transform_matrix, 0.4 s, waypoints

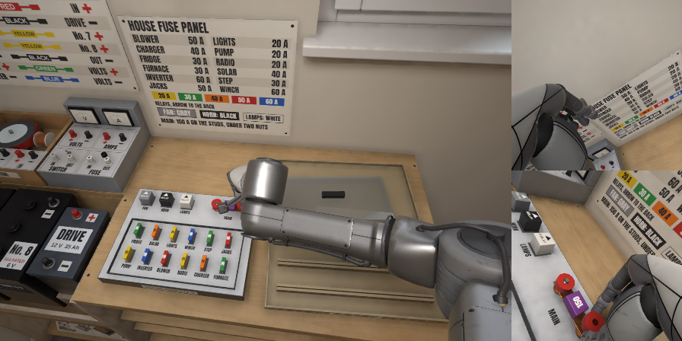R 695 -122 70, -1 1 -100, 91 42 0, 10, tips 16 32 134, 16 69 135, 7 49 67, -11 46 60. L 688 70 619, 0 0 -100, -100 0 0, 104, tips 9 10 133, 25 -112 135, 7 -113 135, -11 -113 131. Base. Camera 257 -187 711, 65 4 -76, 2 -100 -3
right matrix: -0.419 0.908 -0.005 0.695 0.908 0.419 0.009 -0.122 0.010 -0.001 -1.000 0.070; gripper: 0.010; thumb: 0.016 0.032 0.134; index: 0.016 0.069 0.135; middle: 0.007 0.049 0.067; ring: -0.011 0.046 0.060
left matrix: 0.000 -1.000 -0.002 0.688 -1.000 0.000 0.002 0.070 -0.002 0.002 -1.000 0.619; gripper: 0.104; thumb: 0.009 0.010 0.133; index: 0.025 -0.112 0.135; middle: 0.007 -0.113 0.135; ring: -0.011 -0.113 0.131
base: 0.000 0.000 0.000

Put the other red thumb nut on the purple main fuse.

right matrix: -0.411 0.912 0.004 0.695 0.912 0.411 0.006 -0.122 0.004 0.006 -1.000 0.066; gripper: 0.000; thumb: 0.011 0.045 0.130; index: 0.018 0.056 0.131; middle: 0.007 0.049 0.068; ring: -0.011 0.045 0.061
left matrix: 0.000 -1.000 -0.001 0.688 -1.000 0.000 0.001 0.069 -0.001 0.001 -1.000 0.619
base: 0.000 0.000 -0.001
